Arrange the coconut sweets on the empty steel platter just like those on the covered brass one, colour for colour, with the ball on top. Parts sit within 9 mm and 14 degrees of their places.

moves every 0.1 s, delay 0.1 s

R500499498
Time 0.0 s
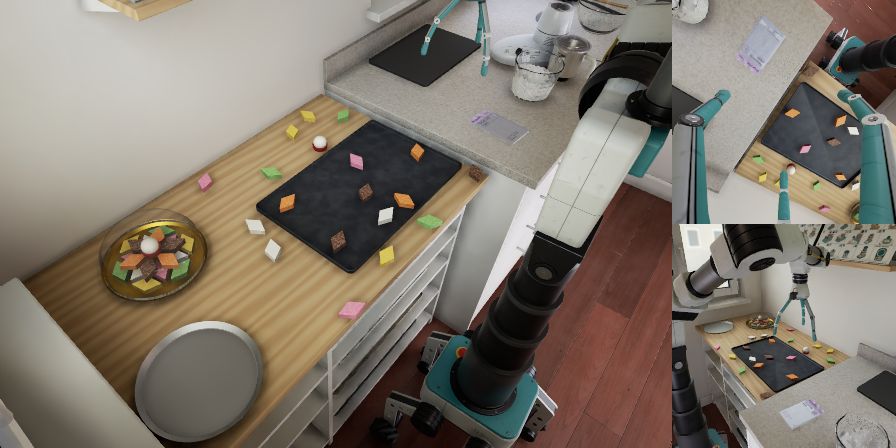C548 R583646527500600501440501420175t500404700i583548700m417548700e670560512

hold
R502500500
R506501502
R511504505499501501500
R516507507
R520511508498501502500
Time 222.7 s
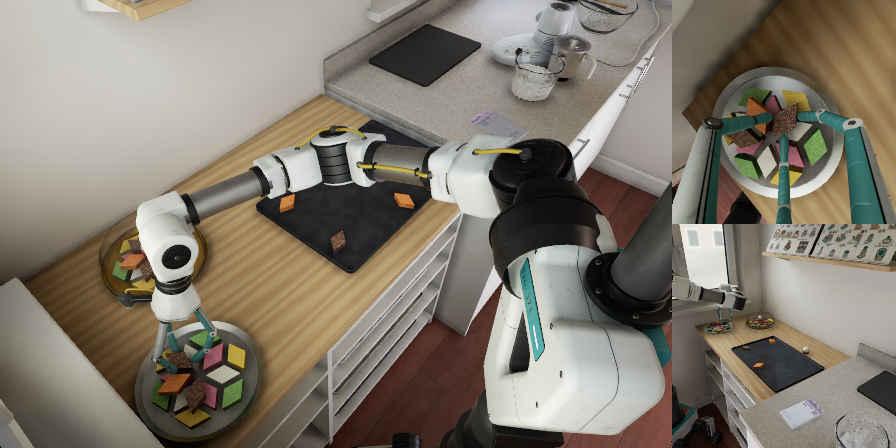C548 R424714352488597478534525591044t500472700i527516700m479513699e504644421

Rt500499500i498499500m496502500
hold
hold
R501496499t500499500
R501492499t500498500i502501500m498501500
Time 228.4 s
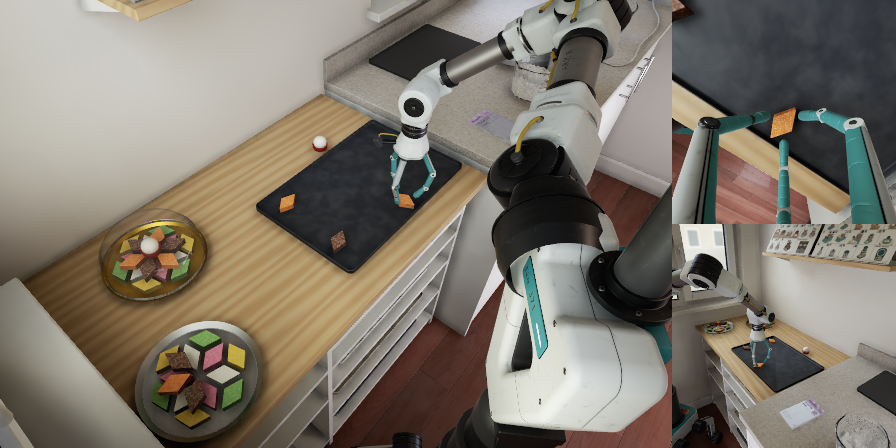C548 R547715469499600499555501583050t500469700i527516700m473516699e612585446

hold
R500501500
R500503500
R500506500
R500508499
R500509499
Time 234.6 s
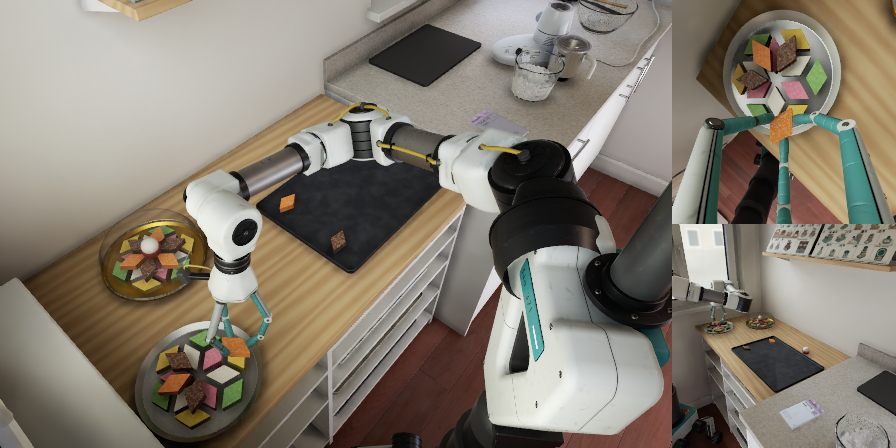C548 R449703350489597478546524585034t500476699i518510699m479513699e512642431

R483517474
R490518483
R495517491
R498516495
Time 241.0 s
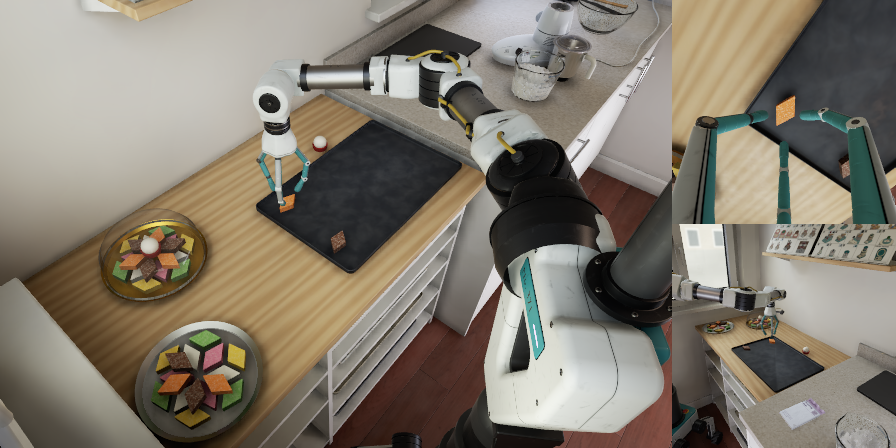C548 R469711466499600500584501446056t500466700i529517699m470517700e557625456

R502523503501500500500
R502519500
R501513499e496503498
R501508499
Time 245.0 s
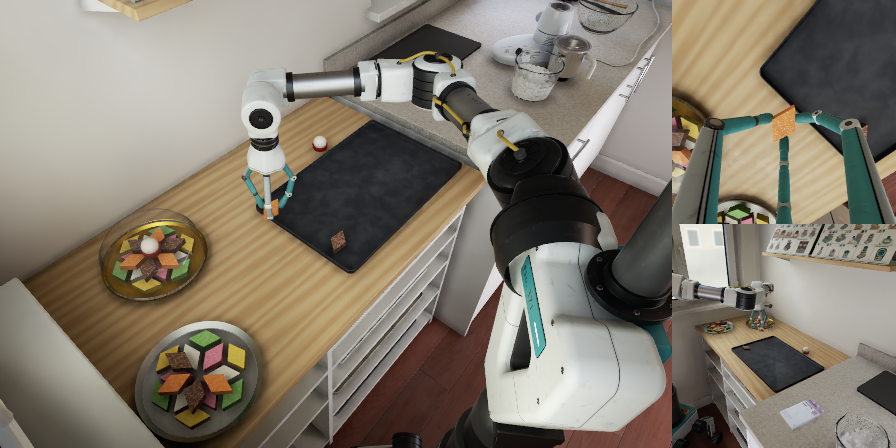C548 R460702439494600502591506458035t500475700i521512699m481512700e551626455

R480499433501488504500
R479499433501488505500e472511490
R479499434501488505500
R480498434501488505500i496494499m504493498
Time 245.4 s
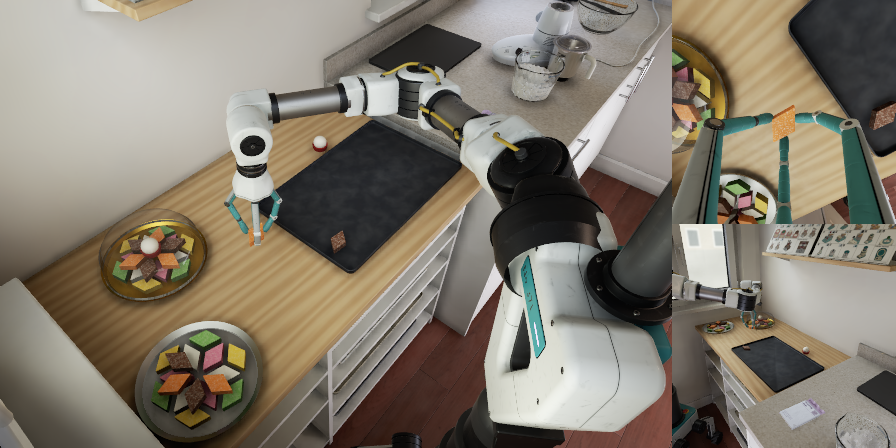C548 R453703419489599502595511470035t500475700i521512699m481512700e542629452

R480498434501488505500
R481498433501488505500
R482499433501488505500
R482499433501488505500
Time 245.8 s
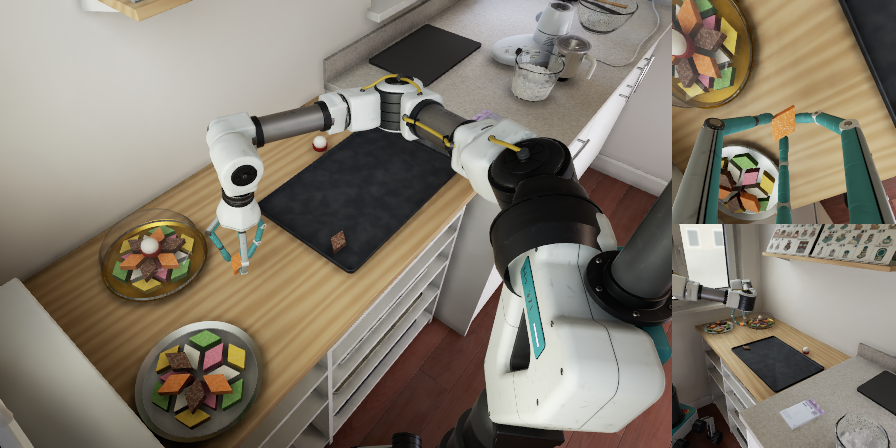C548 R447702399484599502597516483035t500475700i521512699m480511700e531634446

R482499434501488505500
R481499434501487505500
R481500435501488504500
R481502435501489504500
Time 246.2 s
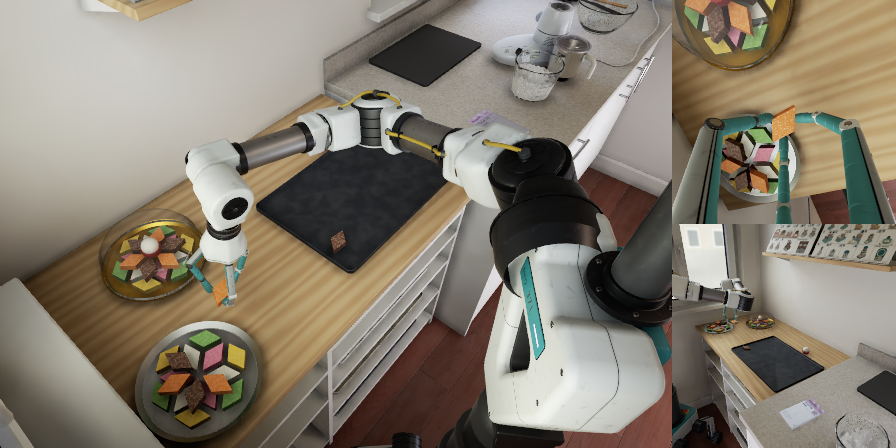C548 R440703379479598500598521496035t500475700i521512699m480511700e520638438

R481505437501492503500
R485510445
R489514456500497502500
R493516470
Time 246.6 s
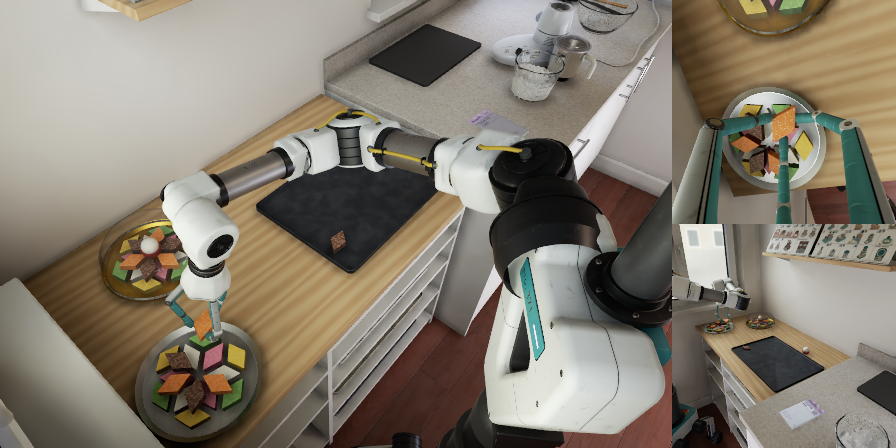C548 R434705362477597500597523503035t500475700i521512699m480511700e509642428

R497517482
R500516491
R501514496
R501510499
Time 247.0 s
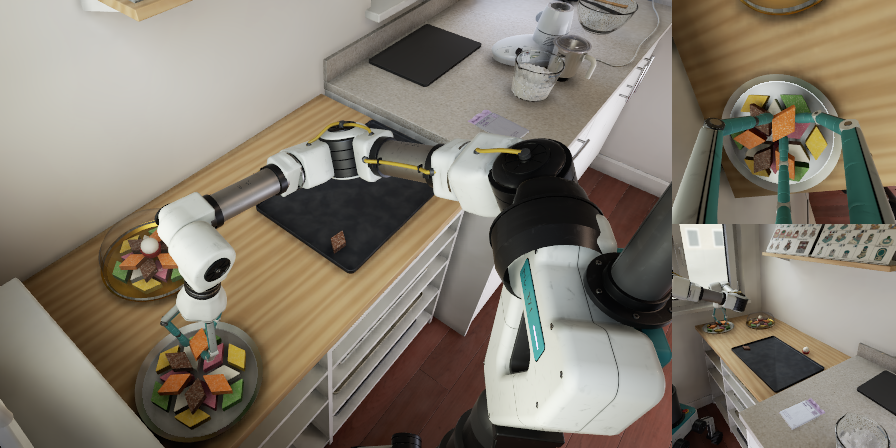C548 R433711357476597499597524503035t500475700i521512699m480511700e507645425

R501508499
hold
hold
hold
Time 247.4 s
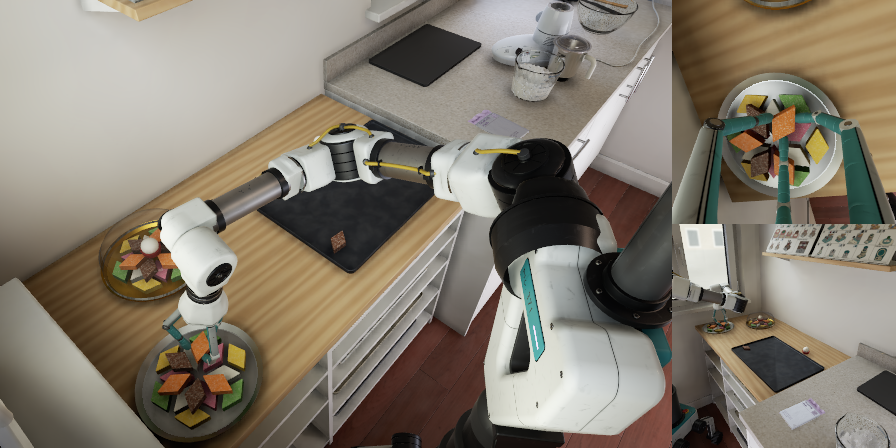C548 R433713357476597499597524503035t500475700i521512699m480511700e508646425

hold
R501501497
R502503496t500506499i497495499m503496499
R502504496t500502500i499498500m501498500
Rt500499500i501500500m499500500
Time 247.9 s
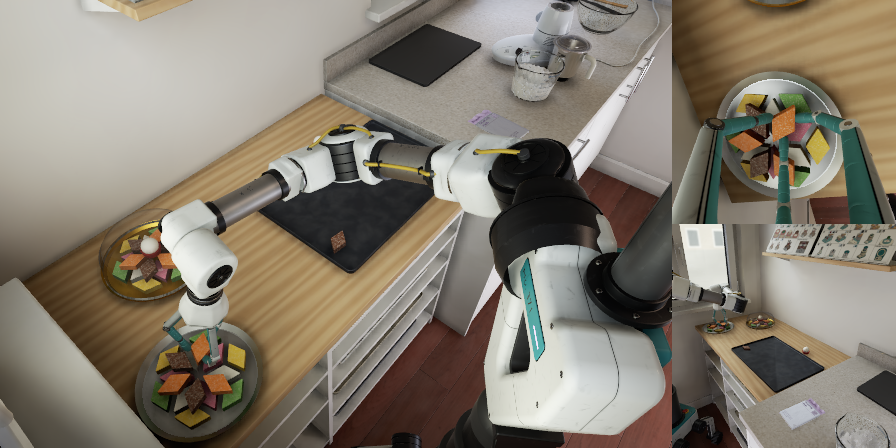C548 R434714357476597499597524503036t500474700i521512699m480511700e508646425

R501500498i501501500m499501500
Rt500499500i501501500m499501500
hold
Rt500498500i502501500m498501500
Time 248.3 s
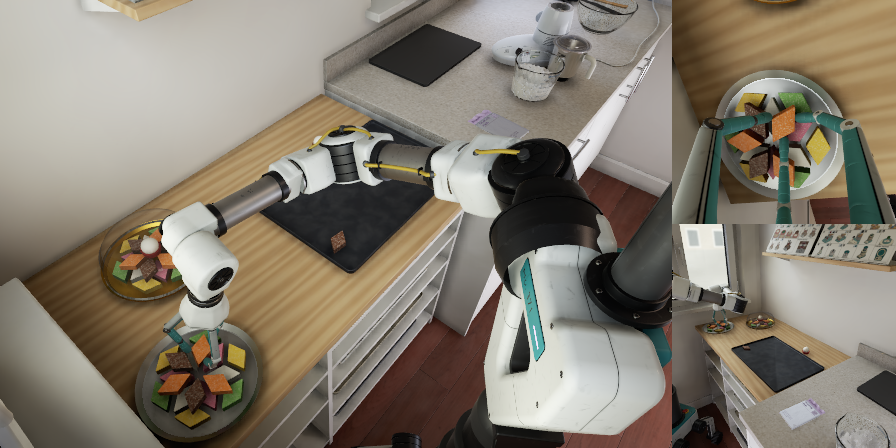C548 R434714357476597499597524503039t500472700i522513699m479512700e508646425

Rt500497500i503501500m496502500
Rt500499500m496502500
Rt500500499
hold
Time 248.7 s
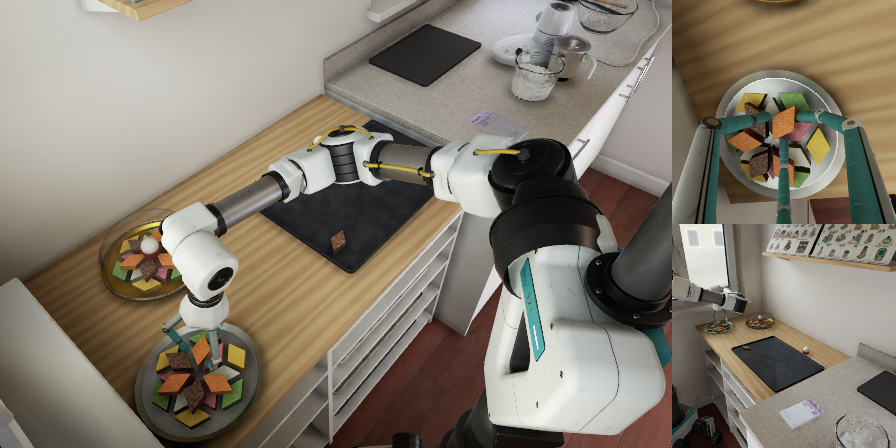C548 R434714357476597499597524503046t500471699i525514699m475515700e508646425

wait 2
R501496499
R502492499t500497500i503502500m497502499
R503484500t500495500i505503500m496503499
R505478502m496502500
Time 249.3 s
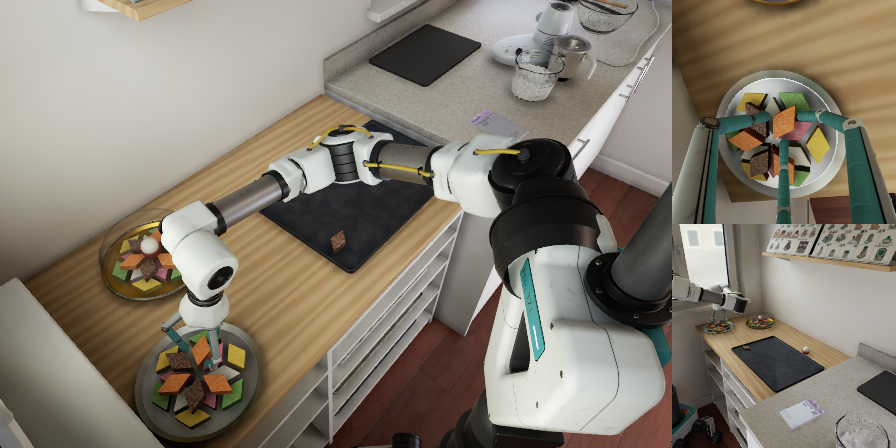C548 R434713357476597499597524503052t500467699i528516699m472516699e508646425

R512473510501501499500i502501500e505485514
R521472520500502498500
R530476531500503498500
R537481541500504497500
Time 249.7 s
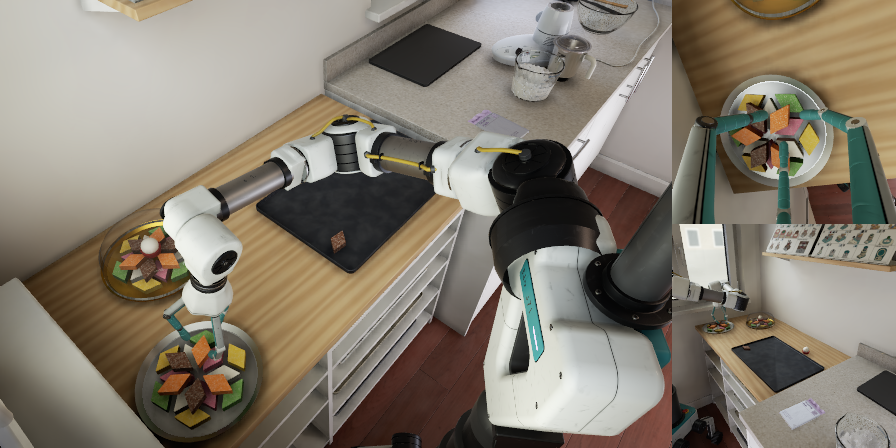C548 R439705362477597499597523502056t500466699i530517699m470517700e511641430

R541488546500505496500
R543493549499507495500
R544496549499508494500
R545497549499508494500
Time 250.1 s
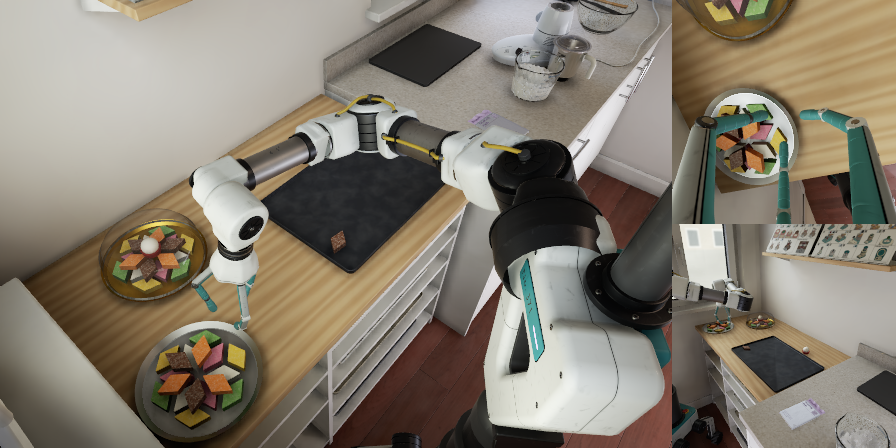C548 R451702376481598500598519495056t500466699i530517699m470517700e524637442

R546498549500508494500
R546499549500508494500
R546499550500508494500
R546499551499508494500
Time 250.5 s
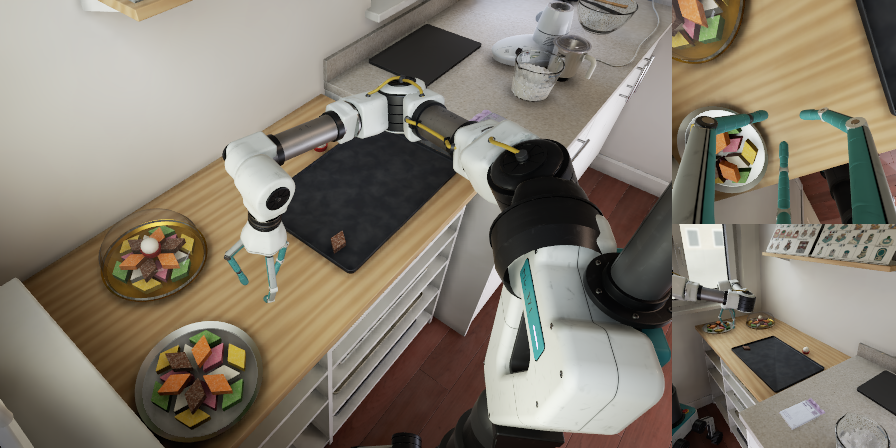C548 R466702392487599501598513487056t500466699i530517699m470517700e540632451

R546497552499508494500
R546497552499508495500
R546496552500508495500
R546497550500508495500
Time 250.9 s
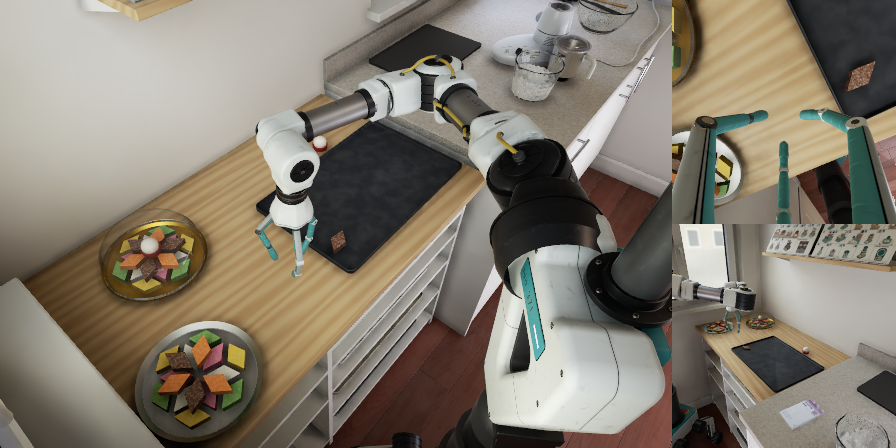C548 R480702408492600501597508478056t500466699i530517699m470517700e558623457

R547498549500508494500
R547501549499508494500
R544509546
R540519542500504497500
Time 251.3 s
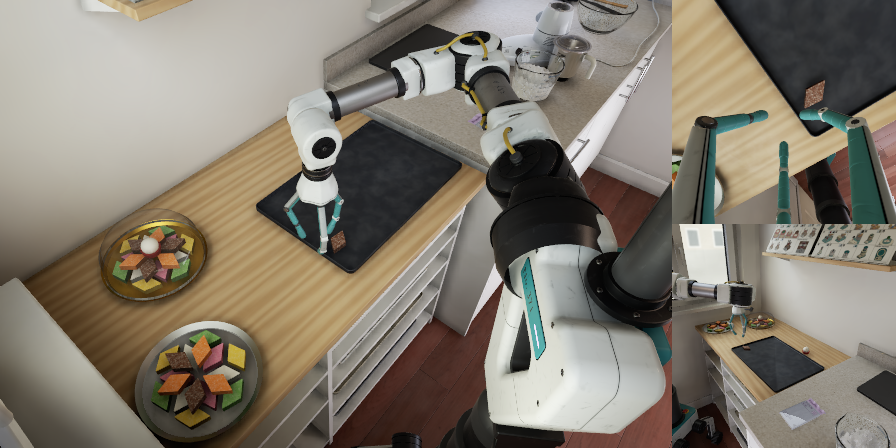C548 R494703424498600500596502471056t500466699i530517699m470517700e575612458

R532527532
R523530523
R514529513
R508526506
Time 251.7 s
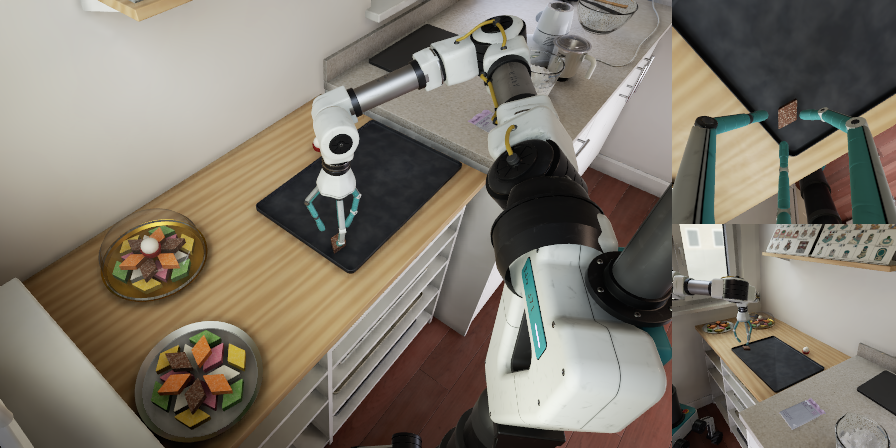C548 R503711432499600500595501469056t500466699i530517699m470517700e581608458

R503521502
R501517500
R501513499
R500509499
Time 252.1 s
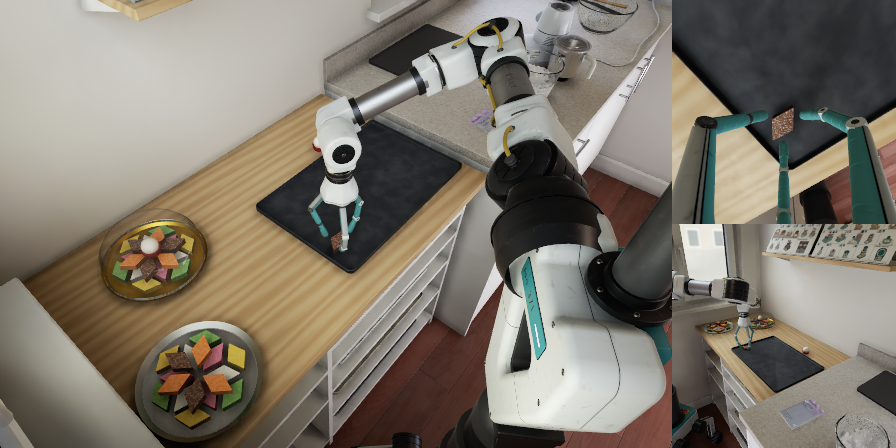C548 R503718433499600500595501469056t500466699i530517699m470517700e580609458

hold
hold
hold
hold
R501499498
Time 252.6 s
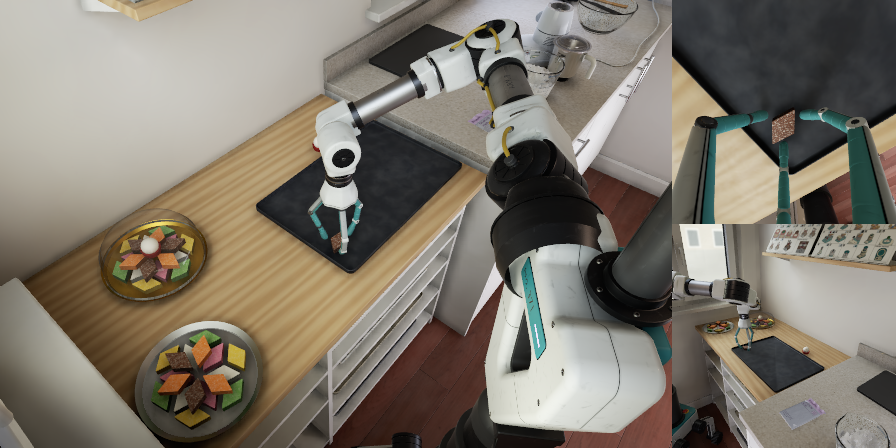C548 R503719433499600501595501469056t500466699i530517699m470517700e580610458

R501499497t500502500i498499500m503499500
Rt500504500i496498500m505498500
Rt500504500i496498500m505497500
Rt500504500i496498500m505497500
Rt500504500i496498500m504497500
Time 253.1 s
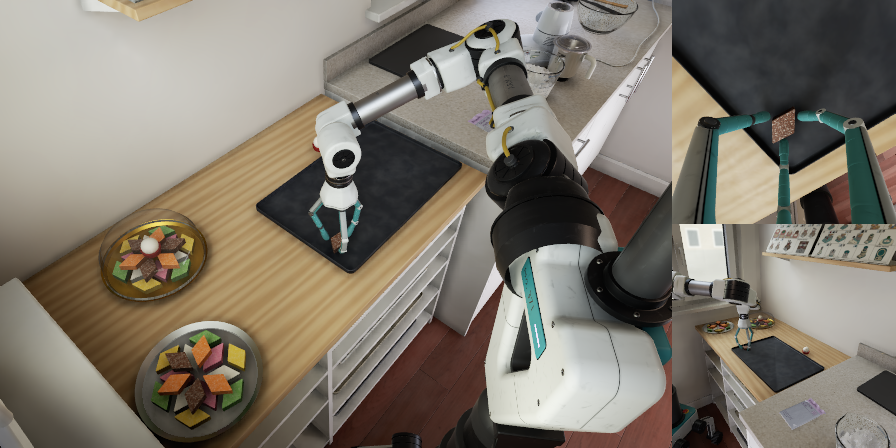C548 R503719433499600501595501469045t500470699i525515699m476514700e580610458

Rt500504500i496498500m505497500
Rt500504500i496497500m505497500
Rt500504500i496497500m505497500
Rt500501500i498499500m502499499
Rt500505499i493496498m507496498
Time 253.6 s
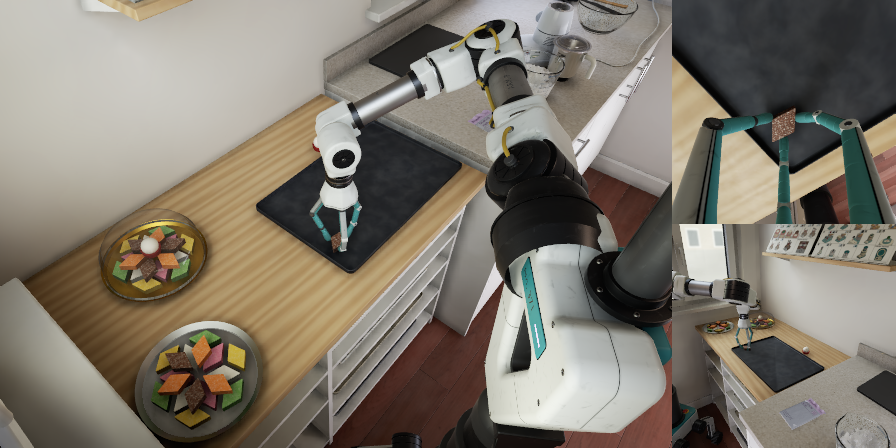C548 R503719433499600501595501469037t500474700i522513700m480512700e580610458

Rt500507498i491495497m509494497
Rt500508498i491494497m510494497
Rm508494497
Rt500508498i493492497m505496498
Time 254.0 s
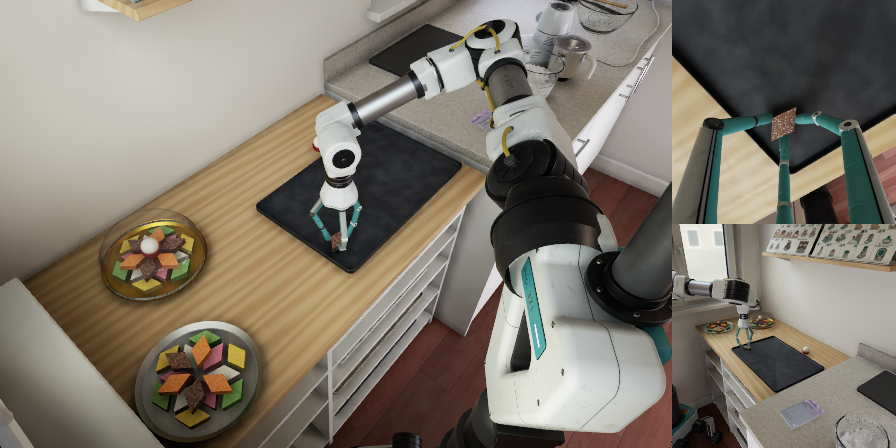C548 R503719433499600501595501469033t500475699i520513699m483510699e580610458

hold
R501498498
R501496498
R500492498t500507498i494492498m504496499
R500483498
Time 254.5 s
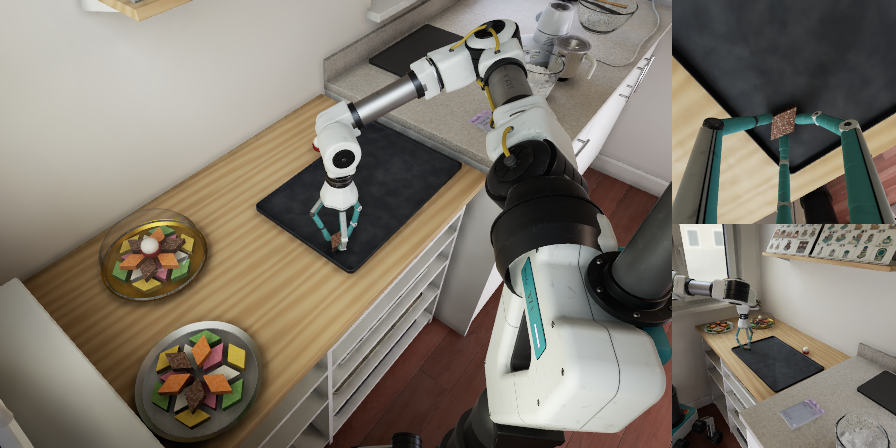C548 R503719433499600501595501469033t500475699i520513699m483510699e580610458

R498475495
R492466487500501501500i494491498
R486462477499503501500
R476462466499505502500
